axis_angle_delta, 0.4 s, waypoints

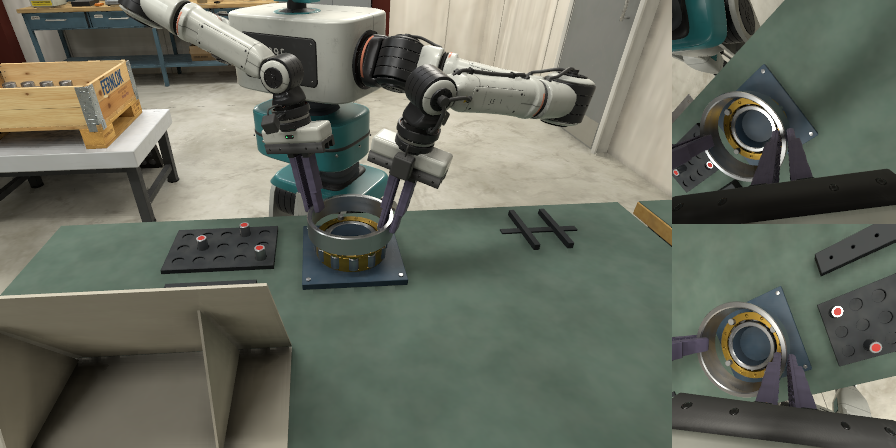R 276 177 963, -2 20 -98, 12 -97 -20, 12. L 258 339 965, 2 -20 -98, -11 97 -20, 12. Base. Camera 870 637 1405, -69 -47 -55, -56 83 -2

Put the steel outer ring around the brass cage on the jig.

right position: -0.1 0.2 -0.3; rotation: 0.89 0.46 0.04 1.1; gripper: 0.0
left position: -0.1 0.0 -0.6; rotation: -0.81 -0.26 0.53 0.9; gripper: 0.0
base: 0.0 0.0 0.0
